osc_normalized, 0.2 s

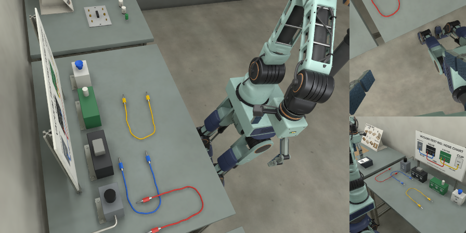R 191 299 377, -1 -2 -100, -4 -100 2, 138. Camera 642 589 1061, -24 -52 -82, -96 24 13

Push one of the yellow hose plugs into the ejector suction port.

[0.056, -0.060, -0.007, -0.009, -0.011, -0.041, -1.00]
